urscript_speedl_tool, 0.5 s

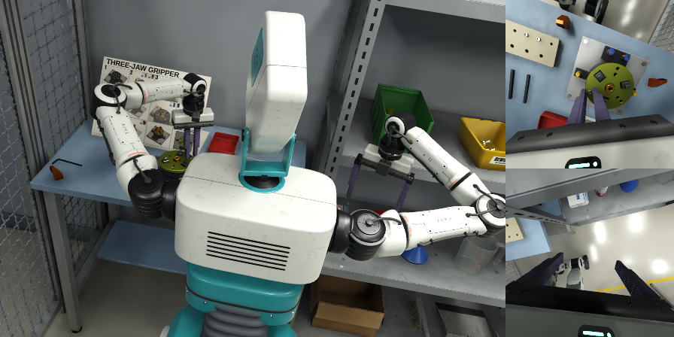R 448 787 997, 0 100 0, 88 0 -47, 128. L -106 868 1263, 0 100 0, -94 0 -34, 16. Base. Camera 969, 7 58 81, 99 -12 0

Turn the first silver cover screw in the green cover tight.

speedl(in_tool([0.000, 0.000, 0.000, 0.00, 0.00, 0.00]), a=5) # right
rq_move(0) # right
speedl(in_tool([0.001, -0.001, 0.000, 0.00, 0.00, -0.67]), a=5) # left
rq_move(255) # left
set_base([0.000, 0.000, 0.000])
